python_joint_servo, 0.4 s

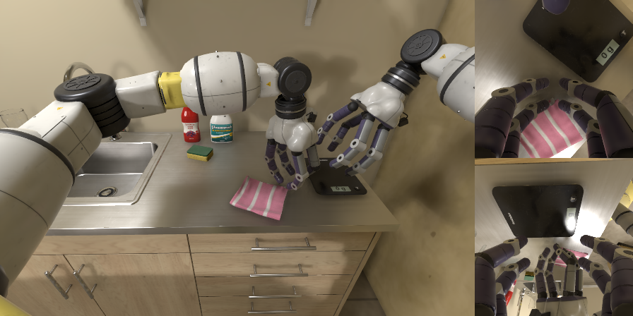R joints 99 13 -81 51 -63 95 21, 841 -33 1036, -18 44 -88, -93 -37 0, 120, tips 30 -72 235, 29 73 235, -29 72 235, -29 -72 235. L joints 102 23 -91 85 -82 86 -59, 784 86 949, 11 -11 -99, -51 -86 4, 20, tips 29 23 235, 29 -22 234, -29 -23 235, -29 23 235. Torso joints 521. Camera 155 33 1408, 78 31 -54, 37 -93 0
right.servo_j([1.724, 0.229, -1.408, 0.885, -1.107, 1.653, 0.363])
right.gripper.move(0.120)
right.move_thumb(0.030, -0.072, 0.235)
right.move_index(0.029, 0.073, 0.235)
right.move_middle(-0.029, 0.072, 0.235)
right.move_ring(-0.029, -0.072, 0.235)
left.servo_j([1.776, 0.400, -1.583, 1.475, -1.436, 1.503, -1.028])
left.gripper.move(0.020)
left.move_thumb(0.029, 0.023, 0.235)
left.move_index(0.029, -0.022, 0.234)
left.move_middle(-0.029, -0.023, 0.235)
left.move_ring(-0.029, 0.023, 0.235)
torso.move(0.521)

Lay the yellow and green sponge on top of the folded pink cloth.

right.move_index(0.029, 0.074, 0.234)
right.move_middle(-0.029, 0.073, 0.235)
right.move_ring(-0.029, -0.073, 0.235)
left.servo_j([1.797, 0.402, -1.581, 1.469, -1.427, 1.528, -0.971])
left.gripper.move(0.070)
left.move_thumb(0.029, 0.048, 0.235)
left.move_index(0.029, -0.048, 0.234)
left.move_middle(-0.029, -0.048, 0.235)
left.move_ring(-0.029, 0.048, 0.235)
